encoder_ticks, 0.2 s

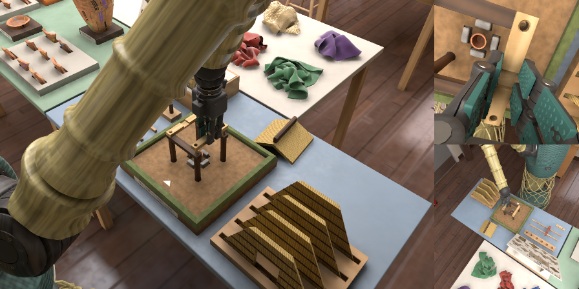R joints 160 34 -4 128 -53 -39 59, 544 -388 157, 0 0 -100, -50 -86 0, 20. Torso joints 626. Base. Camera -172 -583 877, 68 16 -72, 24 -97 0
3866,2436,2002,3508,1443,1608,2719,20,626,0,0,2048

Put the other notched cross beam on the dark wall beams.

3860,2435,2001,3507,1440,1614,2721,11,626,0,0,2048
